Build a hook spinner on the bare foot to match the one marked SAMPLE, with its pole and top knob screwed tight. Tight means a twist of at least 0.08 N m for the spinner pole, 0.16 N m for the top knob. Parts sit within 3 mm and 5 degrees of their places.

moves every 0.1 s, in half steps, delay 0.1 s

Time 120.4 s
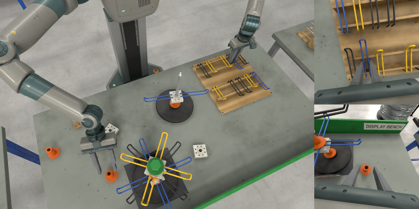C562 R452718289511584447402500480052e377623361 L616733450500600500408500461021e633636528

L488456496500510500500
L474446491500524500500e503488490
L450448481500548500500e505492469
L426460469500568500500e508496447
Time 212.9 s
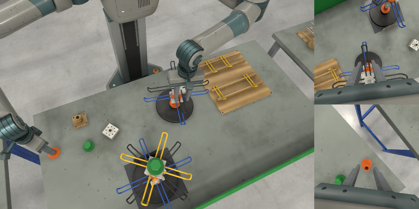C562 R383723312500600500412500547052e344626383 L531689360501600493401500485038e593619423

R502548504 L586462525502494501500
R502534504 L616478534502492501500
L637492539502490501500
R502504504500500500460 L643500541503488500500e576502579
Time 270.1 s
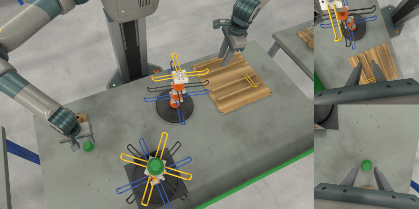C562 R422726320500600500404500471057e359629370 L582681402500600501470499595038e629618475

L606590520498402499500
L606588520498402499500
L604588520498402499500
L605588521498402499500
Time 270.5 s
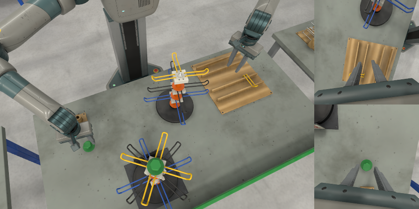C562 R422726320500600500404500471057e359629370 L601697406499600500422499562038e633625486

L605588521500402497500
L605588519500402497500
L602586519498404499500e502530524
L593578518498414499500e502526518
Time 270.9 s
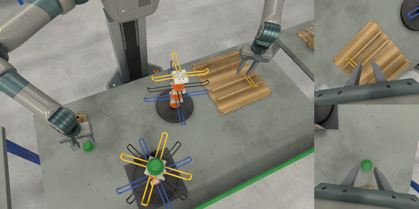C562 R422726320500600500404500471057e359629370 L619713409500600501400500507038e634632492

L579566517498426499500e501522513
L556548511498446499500e499518504
L537530507500464497500
L519514504500482497500
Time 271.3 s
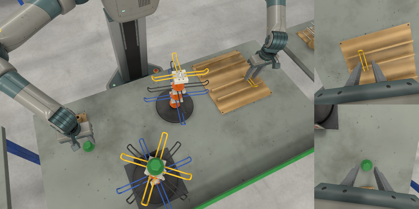C562 R422726320500600500404500471057e359629370 L632724411499600500406499466038e634635494

hold
L500500503500498500500
L499498502
hold
hold
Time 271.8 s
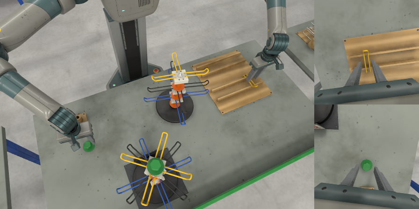C562 R422726320500600500404500471057e359629370 L634725412500600500408500461038e634635494

hold
hold
hold
L496496499
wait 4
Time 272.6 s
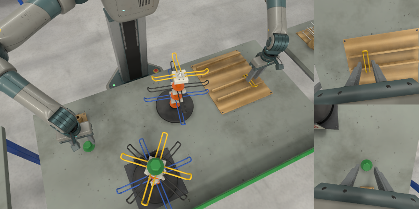C562 R422726320500600500404500471057e359629370 L633725411500600500408500461038e634635494

L499506502
L497516500
L497530500
L498538499
L499534502
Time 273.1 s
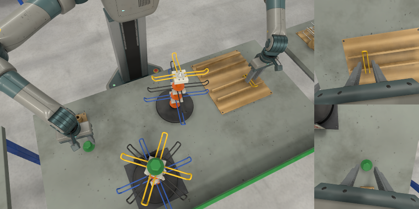C562 R422726320500600500404500471057e359629370 L633729411500600500408500461038e633637493

L499524502
L499512502
hold
hold
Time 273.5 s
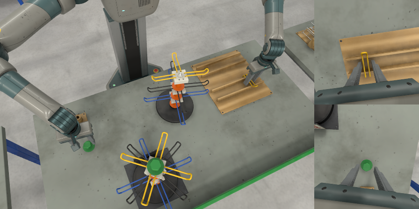C562 R422726320500600500404500471057e359629370 L633733411500600500408500461038e633638492

hold
L499498502500500500462
hold
hold
